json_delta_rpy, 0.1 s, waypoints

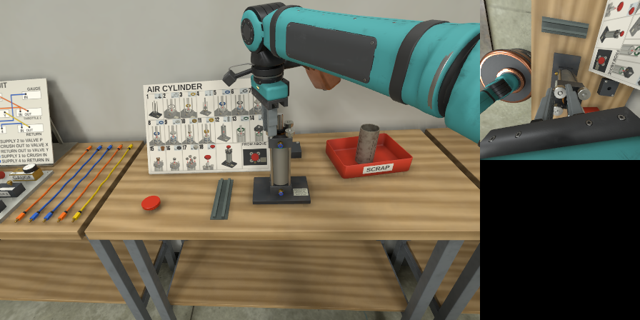R 563 169 226, 0 0 -100, 99 11 0, 22. Base. Camera -18 317 539, 83 -10 -56, -17 -98 -9

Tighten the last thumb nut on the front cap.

{"arm": {"position": {"x": 2.8, "y": 0.9, "z": 0.5}, "rotation": {"roll": -0.1, "pitch": 0.1, "yaw": -21.5}, "grip": 0.11}, "base": {"forward": -0.1, "left": 0.5, "turn_left": 0.0}}
